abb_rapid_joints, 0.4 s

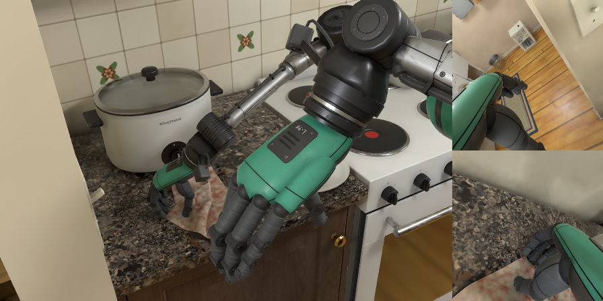R joints -39 94 20 97 55 -43 61, 470 -538 20, 0 -2 -100, 86 -51 1, 34, tips 15 22 125, 21 71 125, 4 71 126, -13 72 122, -27 74 109. L joints 118 9 -86 84 -102 91 -106, 490 -86 332, 0 0 -100, -100 0 0, 96, tips 15 12 123, 21 -106 124, 4 -106 125, -13 -107 122, -28 -104 102. Torso joints 321. Camera 669 220 669, -34 -77 -54, -90 44 -6
T_ROB_R: MoveAbsJ [-39.4,94.4,20.3,96.8,55.0,-43.1,60.6], vmax, fine, tool0;
T_ROB_R: g_MoveTo 33.8;
T_ROB_R: Set_thumb [14.6,22.5,124.5];
T_ROB_R: Set_index [21.3,71.2,125.2];
T_ROB_R: Set_middle [3.7,71.4,125.5];
T_ROB_R: Set_ring [-12.5,71.9,121.9];
T_ROB_R: Set_little [-27.4,73.8,108.9];
T_ROB_L: MoveAbsJ [117.7,8.8,-85.7,83.5,-102.3,91.1,-105.9], vmax, fine, tool0;
T_ROB_L: g_MoveTo 96.0;
T_ROB_L: Set_thumb [15.0,12.0,123.1];
T_ROB_L: Set_index [21.1,-105.7,124.2];
T_ROB_L: Set_middle [3.9,-106.2,125.3];
T_ROB_L: Set_ring [-12.6,-106.9,121.5];
T_ROB_L: Set_little [-28.2,-104.4,102.2];
Set_torso [321.3];

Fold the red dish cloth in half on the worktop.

T_ROB_R: MoveAbsJ [-42.1,97.2,19.5,95.4,54.9,-39.8,63.6], vmax, fine, tool0;
T_ROB_R: g_MoveTo 33.3;
T_ROB_R: Set_index [21.2,71.2,125.2];
T_ROB_R: Set_middle [3.7,71.5,125.5];
T_ROB_R: Set_ring [-12.5,72.0,121.9];
T_ROB_R: Set_little [-27.3,73.9,108.9];
T_ROB_L: MoveAbsJ [117.7,8.5,-85.8,83.0,-102.3,91.0,-106.1], vmax, fine, tool0;
